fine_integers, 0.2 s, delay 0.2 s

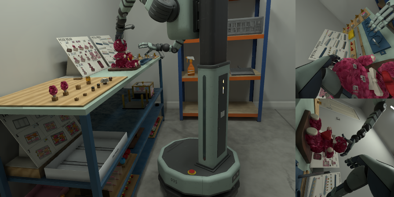R 631 -195 899, 81 46 -37, -10 73 67, 81, tips 13 -11 103, 18 89 104, 3 90 105, -11 90 102. L 642 19 965, 5 2 -100, -90 43 -3, 81, tips 13 31 88, 18 -109 90, 3 -109 92, -11 -108 90. Base. Camera -676 1108 1026, 67 -68 -28, -72 -69 -7
63120,-19487,89895,3023,20367,8549,8060,1264,-1067,10319,1768,8929,10416,296,8950,10541,-1055,8994,10217,64226,1939,96490,-16572,26095,-100,8060,1299,3142,8785,1798,-10890,9035,322,-10938,9171,-1076,-10801,9020,0,0,0

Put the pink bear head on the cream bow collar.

63145,-19496,89884,3018,20366,8539,8060,1252,-1025,10333,1776,8897,10428,290,8968,10538,-1056,8988,10219,64320,1878,97850,-16563,26103,-118,8060,1552,3331,8597,1791,-10945,8983,326,-11059,9052,-1074,-11060,8805,5,-7,1
